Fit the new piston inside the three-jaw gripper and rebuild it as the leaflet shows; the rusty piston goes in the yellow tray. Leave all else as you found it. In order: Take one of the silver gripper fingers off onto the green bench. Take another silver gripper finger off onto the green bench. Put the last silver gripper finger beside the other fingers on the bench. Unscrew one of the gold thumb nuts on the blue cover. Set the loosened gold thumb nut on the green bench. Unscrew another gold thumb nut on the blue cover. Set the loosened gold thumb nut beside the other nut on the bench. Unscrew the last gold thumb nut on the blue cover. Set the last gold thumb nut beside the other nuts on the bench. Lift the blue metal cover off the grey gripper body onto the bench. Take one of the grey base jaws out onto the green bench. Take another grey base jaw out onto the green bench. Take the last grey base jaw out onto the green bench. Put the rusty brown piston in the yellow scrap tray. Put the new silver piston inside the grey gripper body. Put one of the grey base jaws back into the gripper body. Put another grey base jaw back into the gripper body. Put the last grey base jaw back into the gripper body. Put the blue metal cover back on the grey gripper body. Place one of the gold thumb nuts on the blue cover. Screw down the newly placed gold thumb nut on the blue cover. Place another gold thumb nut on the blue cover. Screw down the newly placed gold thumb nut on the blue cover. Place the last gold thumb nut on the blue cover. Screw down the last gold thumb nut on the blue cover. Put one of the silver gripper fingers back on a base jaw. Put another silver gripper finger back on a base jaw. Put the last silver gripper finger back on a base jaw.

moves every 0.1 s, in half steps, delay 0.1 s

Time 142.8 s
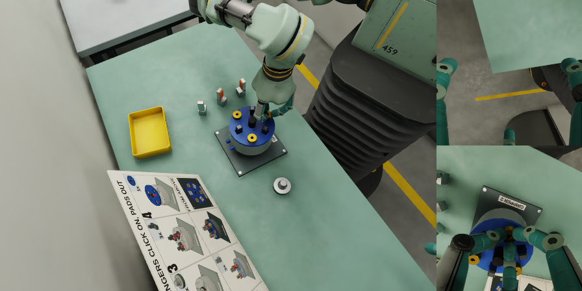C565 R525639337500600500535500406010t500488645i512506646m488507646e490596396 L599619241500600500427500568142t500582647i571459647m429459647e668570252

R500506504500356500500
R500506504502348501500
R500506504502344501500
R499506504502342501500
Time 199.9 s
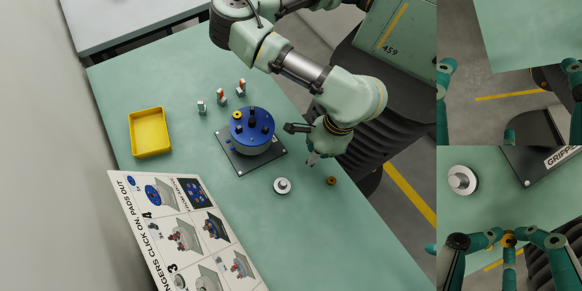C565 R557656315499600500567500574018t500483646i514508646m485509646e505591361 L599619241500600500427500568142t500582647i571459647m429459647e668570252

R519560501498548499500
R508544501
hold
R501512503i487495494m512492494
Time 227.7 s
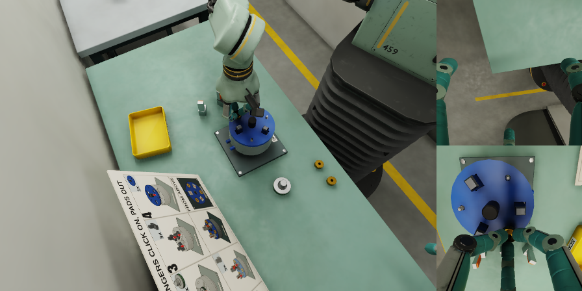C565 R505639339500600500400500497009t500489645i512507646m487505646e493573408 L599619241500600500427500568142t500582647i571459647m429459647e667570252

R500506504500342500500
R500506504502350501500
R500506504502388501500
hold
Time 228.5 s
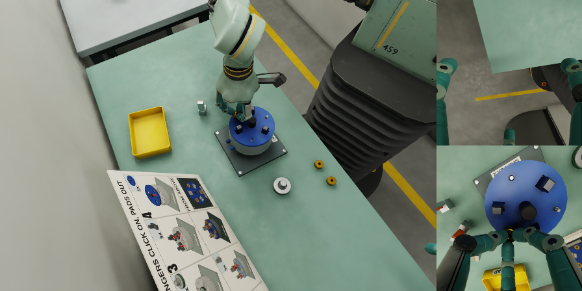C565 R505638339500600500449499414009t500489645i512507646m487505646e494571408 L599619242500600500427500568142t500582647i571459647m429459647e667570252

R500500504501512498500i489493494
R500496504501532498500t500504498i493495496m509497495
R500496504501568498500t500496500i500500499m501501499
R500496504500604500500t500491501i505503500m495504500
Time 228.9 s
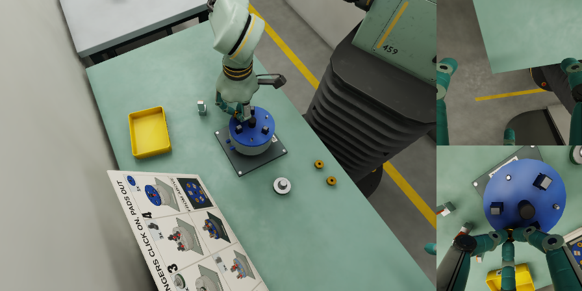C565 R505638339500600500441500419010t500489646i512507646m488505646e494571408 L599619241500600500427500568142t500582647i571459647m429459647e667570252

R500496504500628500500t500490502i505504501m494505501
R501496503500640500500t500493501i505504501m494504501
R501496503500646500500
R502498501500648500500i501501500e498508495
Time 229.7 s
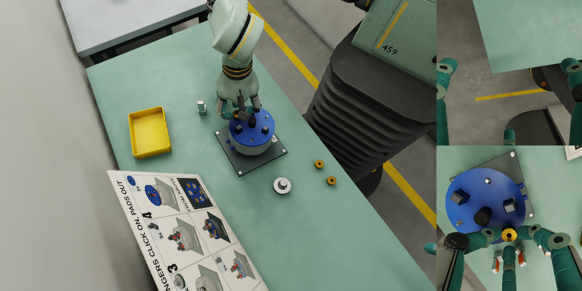C565 R505638339500600500413500550025t500480647i518510647m482510647e493574408 L599619242500600500427500568142t500582647i571459647m429459647e668570252

R502496501500646500500
R501498503500648500500
R502498501500648500500
R501498503500648500500
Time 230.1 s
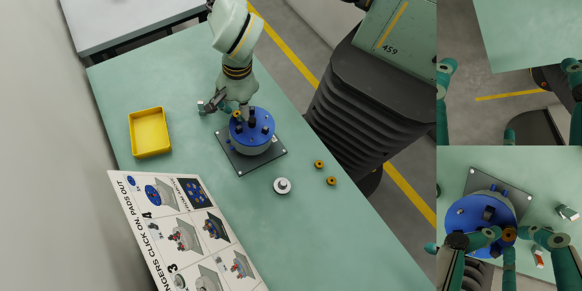C565 R505638339500600500474500597025t500480647i518510646m482510647e492576408 L599619242500600500427500568142t500582647i571459647m429459647e668570252

R502498501500648500500
R501498503500648500500
R501498503500648500500
R501498503500646500500
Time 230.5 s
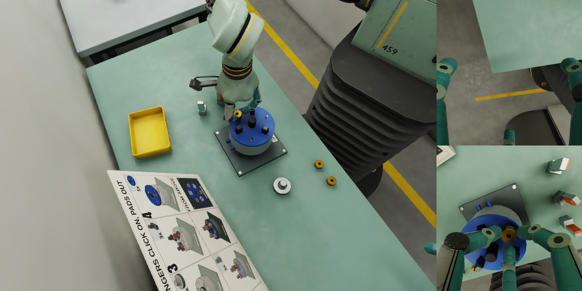C565 R505638339500600500559500580025t500480647i518510646m482510647e491580408 L599619242500600500427500568142t500582647i571459647m429459647e668570252

R501498503500646500500
R502498501500646500500
R502498501500648500500e497516490
R502498501500648500500
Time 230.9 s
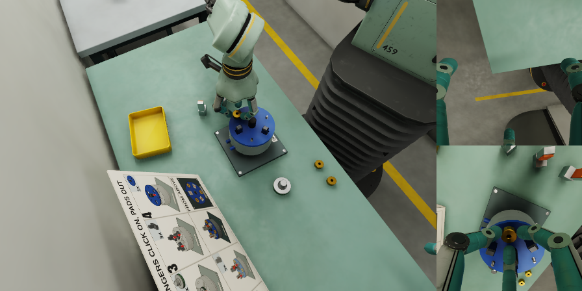C565 R505638339500600500599500515025t500480647i518510646m482510647e490583408 L599619242500600500427500568142t500582647i571459647m429459647e668570252

R502498501500648500500
R501498503500648500500
R501498503500648500500
R501498503500648500500t500504500i497498500m504498500
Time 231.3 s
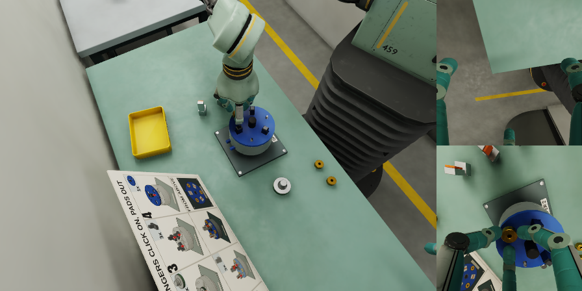C565 R505638339500600500585500448025t500480647i518510646m482510647e490585408 L599619242500600500427500568142t500582647i571459647m429459647e668570252

R501498503500646500500t500505500i496497500
R502498501500642500500t500505500m504497500
R502502501500618500500t500504500i496497500m504497500
R502508501500580500500t500501499i498499499m502499499
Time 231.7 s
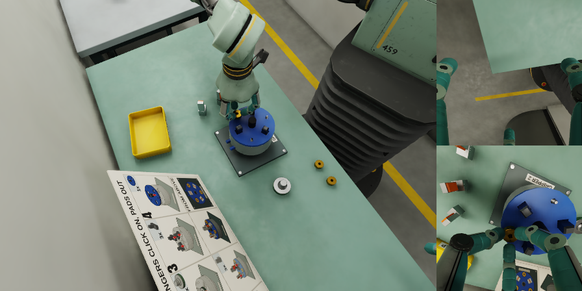C565 R505638339500600500524500403016t500485647i514508647m486508647e489589407 L599619242500600500427500568142t500582647i571459647m429459647e668570252

R501508503500506500500t500505498i493497497m507496497
R501506503500436500500t500505497i492497496m507496496
R500504504500386500500t500505498
R500504504500362500500t500504499i492496497m508497497
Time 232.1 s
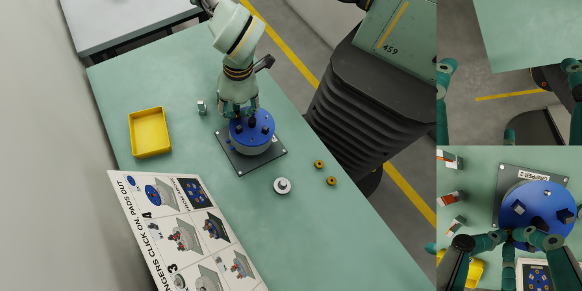C565 R505639339500600500520500402010t500489645i512507646m487506646e489591407 L599619242500600500427500568142t500582647i571459647m429459647e668570252

R500504504500352500500t500504499i492495496m509497496
R500504504500348500500t500505498i491495495m510496495
R501506503502348501500t500506497i490494494m512495494
R501506503502348501500i489493494
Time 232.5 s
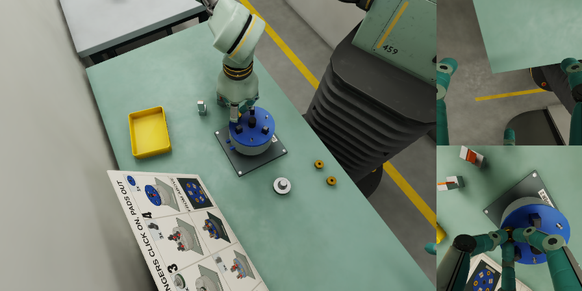C565 R505639339500600499588500452010t500490645i511507646m487506646e490586408 L599619242500600500427500568142t500582647i571459647m429459647e667570252

R501504503502348501500
R500504504503348499500
R500506504501348498500
R500506504501348498500e505478498
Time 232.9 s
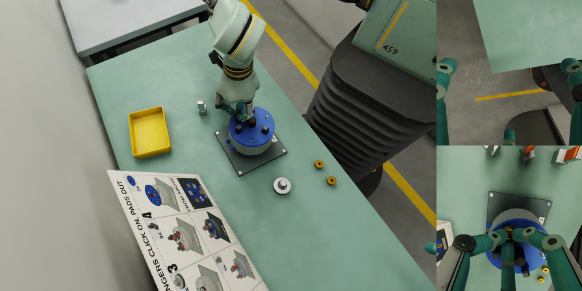C565 R505639339500600500598500520010t500489645i511507646m487505646e490583408 L599619242500600500427500568142t500582647i571459647m429459647e667570252

R500506504500348500500
R500506504500348500500
R500506504500346500500
R500506504502346501500
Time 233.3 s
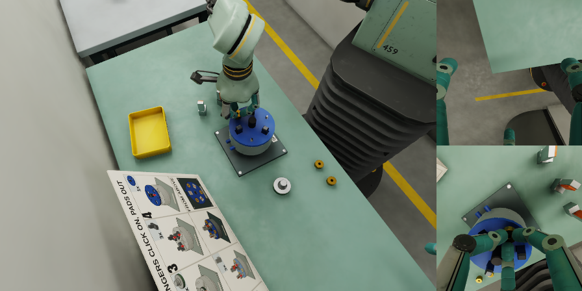C565 R505638339500600499554500584010t500489645i511507646m487505646e491580408 L599619242500600500427500568142t500582647i571459647m429459647e667570252

R500506504502348501500
R500506504502348501500
R500506504500348500500
R500506504500348500500
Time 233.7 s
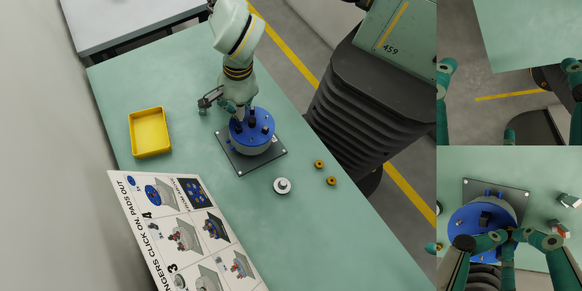C565 R505638339500600500476500597010t500489645i511507646m487505646e492577408 L599619241500600500427500568142t500582647i571459647m429459647e667570252

R500506504500348500500
R500506504502348501500
R500506504502348501500
R500506504502354501500
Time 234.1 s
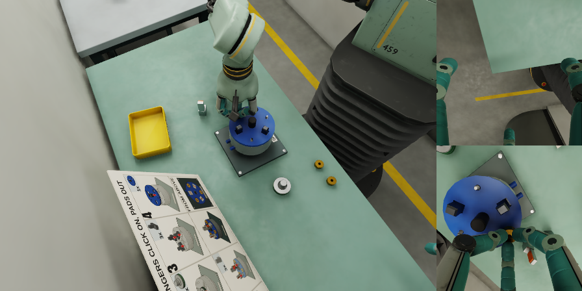C565 R505638339500600499414500550010t500489645i512506646m487505646e492575408 L599619242500600500427500568142t500582647i571459647m429459647e667570252

R500506504500392500500
R500506504501436498500
hold
hold
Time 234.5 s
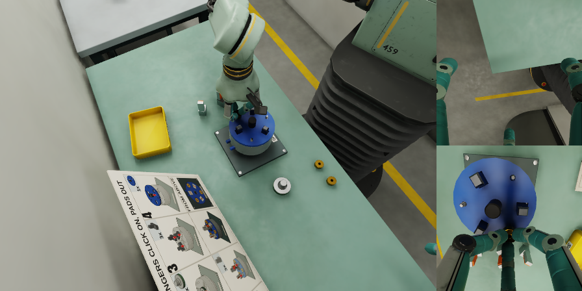C565 R505638339500600499400500498010t500489645i512506646m487505646e493573408 L599619242500600500427500568142t500582647i571459647m429459647e667570252

R500506504502494501500
hold
hold
R500500504i489494494
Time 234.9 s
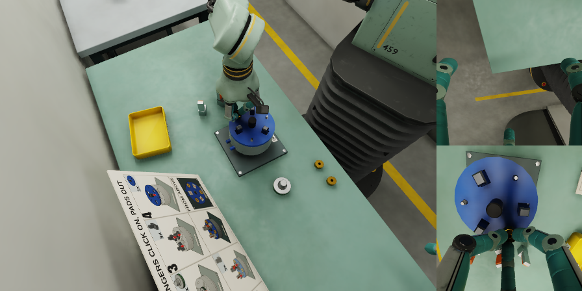C565 R505638339500600500400500495010t500489645i512506646m487505646e493573408 L599619242500600500427500568142t500582647i571459647m429459647e667570252

R500496504500506500500t500503498i493496496m508497496
R500496504500542500500t500496500i500500499m501502499
R500496504500584500500t500491501i505504500m496505500
R501496503500618500500t500491502i506505501m494505501e498508495
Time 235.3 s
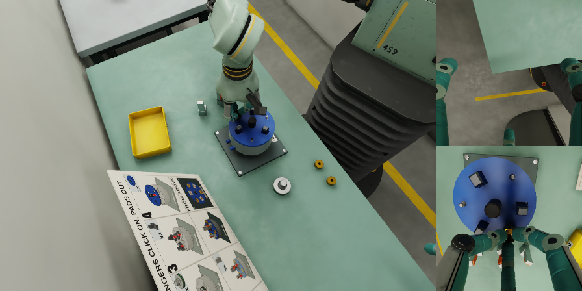C565 R505638339500600500400500506011t500487645i512506645m488506645e493573408 L598619241500600500427500568142t500582647i571459647m429459647e667570252

R501496503500634500500
R502496501500640500500m497502501
R502496501500642500500i501500500
R502498501500644500500
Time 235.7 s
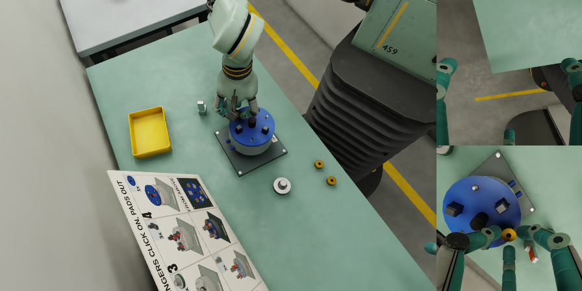C565 R505638339500600500427500569025t500480647i518510647m482510647e493574408 L599619242500600500427500568142t500582647i571459647m429459647e668570252

R501498503500644500500
R501498503500644500500
R501498503500644500500
R501498503499644502500e498510495
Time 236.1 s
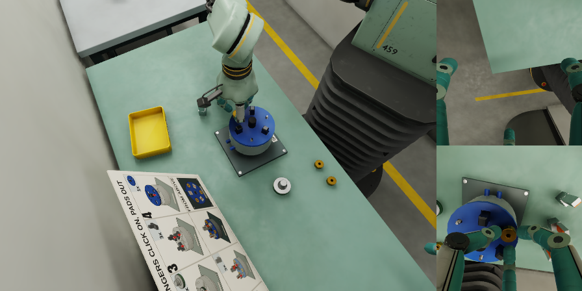C565 R505638339500600500496500600025t500479647i518510646m482510647e492577408 L599619242500600500427500568142t500582647i571459647m429459647e668570252

R502498501500638500500t500499500i501501500m499500500
R502504501500602500500
R502510501
R501514503
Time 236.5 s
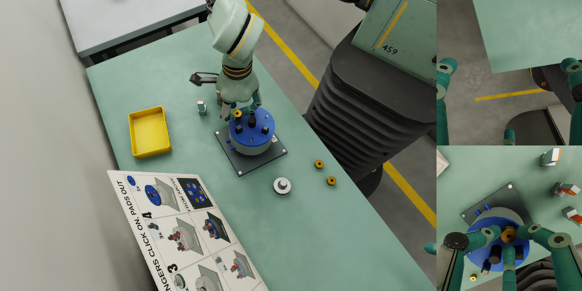C565 R505638339500600500560500580027t500479647i518511646m482510647e491579408 L599619242500600500427500568142t500582647i571459647m429459647e668570252

R501512503
R501508503
hold
hold
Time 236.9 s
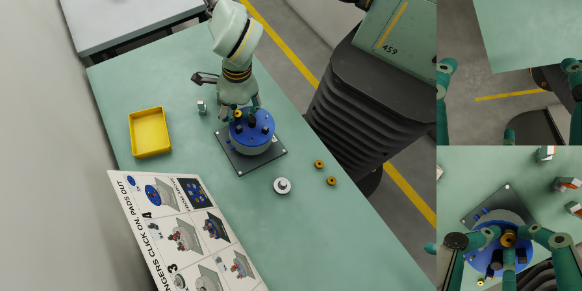C565 R505641339500600500565500576027t500478647i519511646m481510647e491580408 L599619242500600500427500568142t500582647i571459647m429459647e668570252

Rt500505500i497498500m504498500
Rt500506500i496498500m505498500
Rt500506500i496498500m505498500
Rt500501499i496498500m500500499
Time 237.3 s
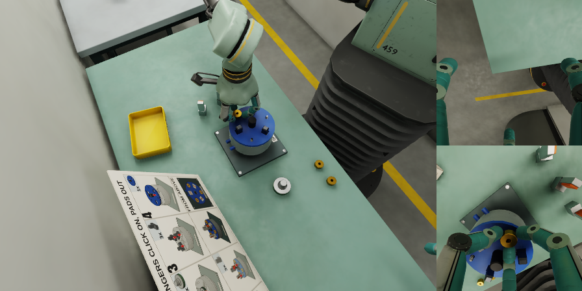C565 R505641339500600500564500576022t500482648i516509646m484510647e491580408 L599619242500600500427500568142t500582647i571459647m429459647e668570252

R501500503t500503499i499499500m503498499
Rt500507497i494496497m508495496
R501500503500490500500t500511496i491495495m512493495
R501498503500452500500
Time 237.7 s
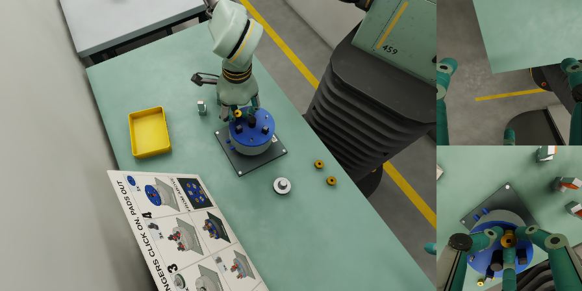C565 R505641339500600500564500577020t500483647i515509647m484509647e491580408 L599619242500600500427500568142t500582647i571459647m429459647e668570252

R501498503500406500500
R503496503499372502500i490494495m513493494
R503496503499356502500t500511495i489493494m514492493
R501496503499350502500t500513494i487493493m515492492
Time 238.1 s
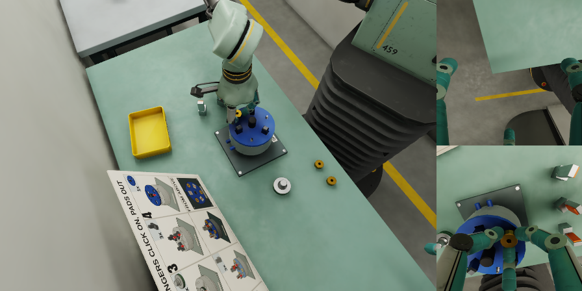C565 R505641339500600500522500597019t500483647i515508646m485509647e491579408 L599619241500600500427500568142t500582647i571459647m429459647e668570252

R501496503500352500500
R501494503500376500500
R500492504500406500500
R500490504500430500500
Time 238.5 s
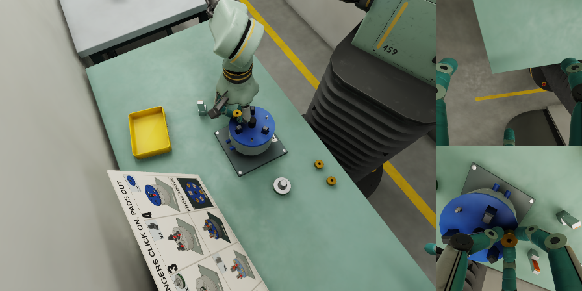C565 R505641339500600500445500584018t500483647i515508646m485509647e492576408 L599619241500600500427500568142t500582647i571459647m429459647e668570252

R500488504500446500500
R501488503500462500500
hold
Rt500510495i489494494m512492494
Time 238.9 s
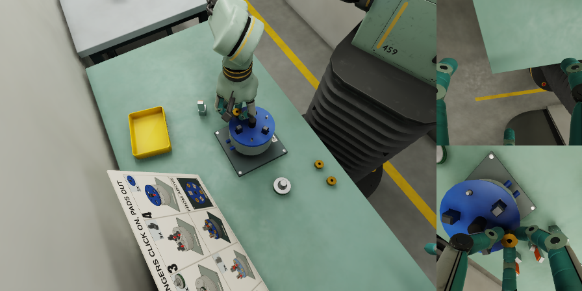C565 R505639339500600500427500569018t500484647i515509646m485509647e492575408 L599619242500600500427500568142t500582647i571459647m429459647e668570252

Rt500509496i491495495m510494495
hold
hold
Rt500508496
R501496503
